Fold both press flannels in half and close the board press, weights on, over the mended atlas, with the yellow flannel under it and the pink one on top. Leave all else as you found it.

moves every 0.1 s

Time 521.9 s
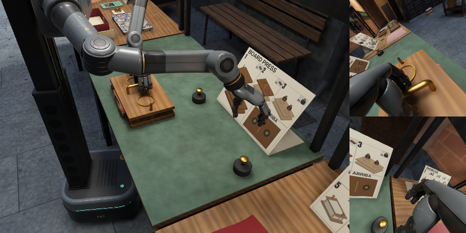C540 R561656435502600501597499478064t516507624i527587625m506587625r484587621e447599435 L456700543490599495452500588044t517483623i526424625m506423625r485423621e457594634

R500501500 L500497500
R500502500 L500494500t500501500i500499500m500499500r500499500
R500504500 L500489500
R500507499500499500500 L501483501t500502500i500497500m500498500r500498500
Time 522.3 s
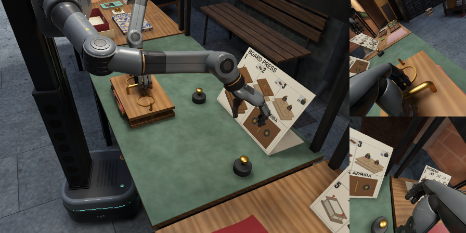C540 R561657435502600501597499478064t516507624i527587625m506587625r484587621e447599435 L456697543490599495452500588045t517484623i526423625m506423625r485423621e457592635

R501511499 L505478501i500498500r500498500
R501513499500499500500 L510475502t500502500i500498500m500498500r500498500
R502513499 L518476502501498500500t500503500i500498500m500498500r500497500
R502512499500499500500 L525480503501497499500i500498500m500498500e504473497
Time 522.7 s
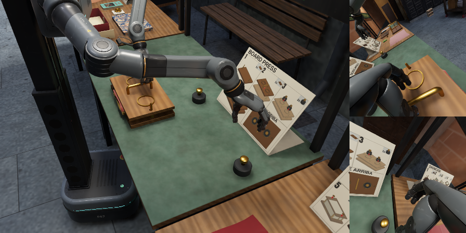C540 R562662435501600501598499479064t516507624i527587625m506587625r484587621e448602436 L461687543490599495451499587049t517486623i526421625m506420625r484420621e459582635

R502511499 L531485503501496499500t500503500i500497500m500497500r500497500e504479496
R501511500 L534491502501496499500e504486495
R501513499500499500500 L535496501501495499500t500502500i500498500m500498500r500498500e504492493
R502514499 L535499500501495498500t500502500i500498500m500498500r500498500e504497493
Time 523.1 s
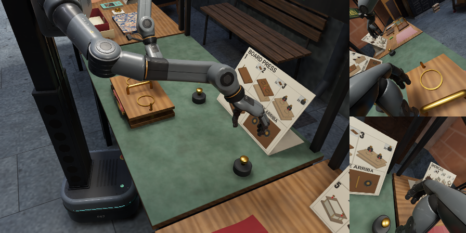C540 R562666434501600501598499480064t516507624i527587625m506587625r484587621e449603439 L473683544492600496447499585054t516488623i527418625m506418625r484418621e460575633

R502515500500499500500 L536501500500495498500t500502500i500498500m500498500e504499493
R502514500499499500500 L536501500500495498500t500502500i500498500m500498500r500498500e505498490
R502513500 L536501500501495498500e505499490
R502514499500499500500 L535501500501495498500t500502500i500498500m500498500r500498500
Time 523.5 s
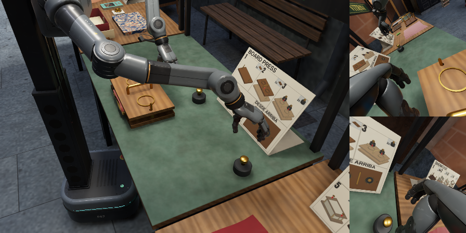C540 R563673434501600500598499482064t516507624i527587625m506587625r484587621e451606441 L491683544495600497440500580059t516491623i527416625m506416625r484415621e462574629

R501515499 L535502500501496498500
R502514499500499499500 L536502500501496498500
R502514499 L535502500501495498500
R502514499500499500500 L535502500501495498500
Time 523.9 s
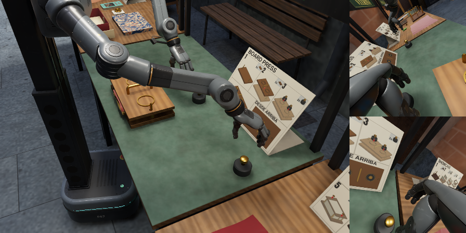C540 R564680434502600501599499483064t516507624i527587625m506587625r484587621e453609445 L506684544497600498435500576061t516492623i527414625m506414625r484414621e464575623

R502514499500498500500 L535503500501495498500
R502513499 L536504501501496498500
R501512499 L532506501500496499500
R501511499499499500500 L529507501500496499500
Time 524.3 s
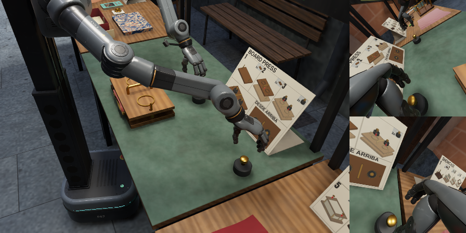C540 R565685433502600501599499485064t516507624i527587625m506587625r484587621e456610449 L521686545499600499430500571061t516492623i527414625m506414625r484414621e466578617

R501510500 L523507501
R501507499 L517506501501498499500
R500505500 L512504502
L507502501
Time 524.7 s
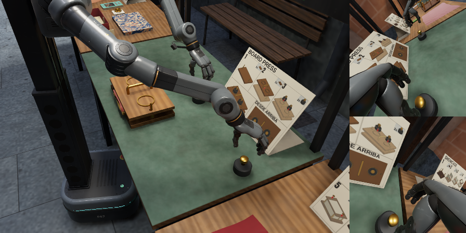C540 R565689433501600500599499486064t516507624i527587625m506587625r484587621e458611453 L529689545500600500428500569061t516492623i527414625m506414625r484414621e467582612

R499501500 L503501501500500499500
L500500500
hold
hold
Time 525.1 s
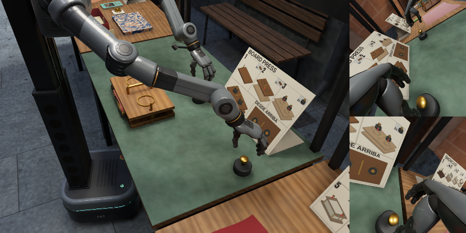C540 R565689433501600500599499486064t516507624i527587625m506587625r484587621e458611453 L530689545500600500428501569061t516492623i527414625m506414625r484414621e467583612

L500501500
R500504500e502503501 L500505500e500505500
R500512500e502510501 L499512500e500512500
R500520500e502518503 L499520500e500520500
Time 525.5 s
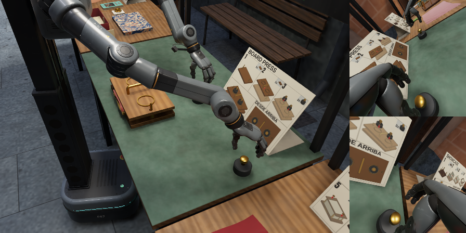C540 R565693433501600500599499486064t516507624i527587625m506587625r484587621e459613454 L530693545500600500428501569061t516492623i527414625m506414625r484414621e467585612

R501525500e504521507 L500526500e499526500
R501523500e503520505 L501523500e500523500
R501519500e501519500 L501518500e500519500
R499519500e500520499 L500518500e500519500
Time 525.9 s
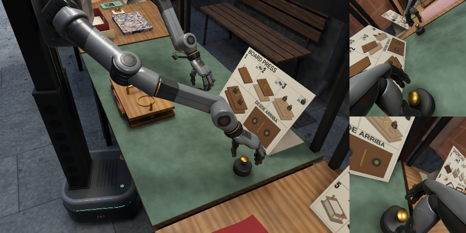C540 R565703433501600500599499486064t516507624i527587625m506587625r484587621e460622455 L530703545500600500428500569061t516492623i527414625m506414625r484414621e467595611

R499519500e500520500 L499519500e500520500
R499518500e500519499 L500518501e500519500
R500515501e499518497 L500516501e500516500
R500509500e497515493 L500510500e501510501
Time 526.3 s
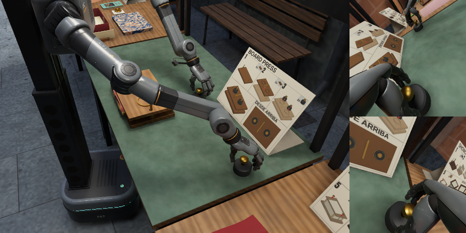C540 R565710433501600500599499486064t516507624i527587625m506587625r484587621e459630455 L530710545501600500428501569061t516492623i527414625m506414625r484414621e467603611

Re498507495 Le501503501
hold
L499499500
hold
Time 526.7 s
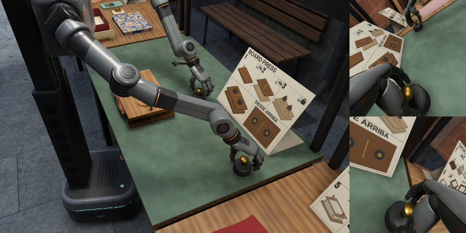C540 R565710433501600500599499486064t516507624i527587625m506587625r484587621e458632453 L530710545501600500428501569061t516492623i527414625m506414625r484414621e467604612

Rt500501500i500499500m500499500 Lt501499500m500501500r500501500
R500502501t500505500i499494500m500495500r500495500 Lt501494500i500505500m500505500r500505500
L500501501
R499501501t500505500i499494500m500495500r500495500 Lt500495500m500505500r500505500
